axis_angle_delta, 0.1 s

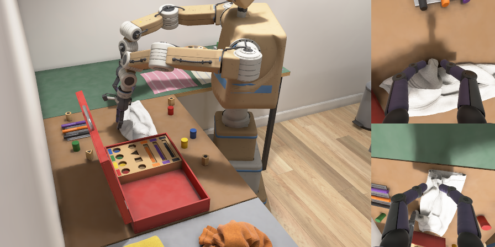R 532 -122 77, 16 7 -99, -88 -44 -17, 24, tips 0 -21 146, 0 20 147. L 528 71 36, 25 -2 -97, 25 -96 9, 29, tips 0 24 146, 0 -22 146. Base. Camera 209 1382 905, 1 -83 -55, -100 -3 1

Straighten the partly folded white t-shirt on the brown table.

right position: 0.2 0.4 -2.6; rotation: 0.36 -0.01 -0.93 1.1; gripper: 2.4; thumb: 0.0 0.0 0.0; index: 0.0 0.0 0.0
left position: -0.1 -0.1 -1.3; rotation: -0.16 -0.99 0.04 0.2; gripper: 3.0; thumb: 0.0 0.0 0.0; index: 0.0 0.0 0.0
base: 0.0 0.0 0.0
